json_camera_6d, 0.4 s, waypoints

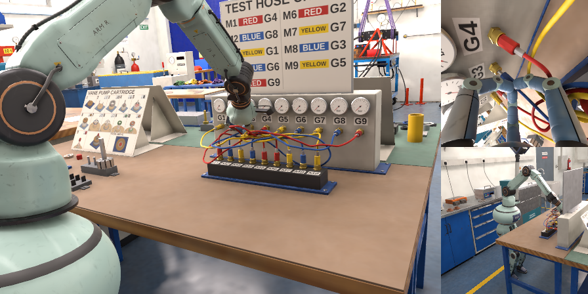R 76 -52 1187, 10 54 83, -61 69 -38, 2, tips 0 -10 130, 9 1 135, -9 1 134. Base. Camera 1179, -9 -96 -25
{"arm": {"position": [0.076, -0.052, 1.187], "rotation": [0.783, 0.474, -0.402, -0.614, 0.692, -0.380], "gripper": 0.002, "thumb": [0.000, -0.010, 0.130], "index": [0.009, 0.001, 0.135], "middle": [-0.009, 0.001, 0.134]}, "base": [0.000, 0.000, 0.000]}

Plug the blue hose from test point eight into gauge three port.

{"arm": {"position": [0.078, -0.053, 1.192], "rotation": [0.783, 0.476, -0.400, -0.614, 0.693, -0.378], "gripper": 0.000, "thumb": [0.000, -0.008, 0.128], "index": [-0.006, -0.004, 0.124], "middle": [0.006, -0.003, 0.124]}, "base": [0.000, 0.000, 0.000]}
